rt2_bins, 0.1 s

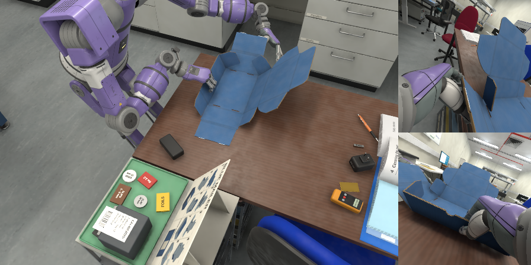R 342 122 782, 31 27 -91, 94 8 34, 0, tips 15 38 124, 20 51 125, 5 52 124, -12 52 122. L 493 379 773, -4 -86 -52, -98 -7 18, 96, tips 15 12 123, 21 -106 124, 4 -107 125, -13 -107 122. Base. Camera 768 -765 1771, -29 52 -80, 90 44 -4

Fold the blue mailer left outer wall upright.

0 129 128 128 127 135 127 254 128 128 128 128 128 128 128 128 128 128 128 128 128 128 128 128 128 128 0 128 128 128 128 128 128 128 128 128 128 128 128 128 128 128
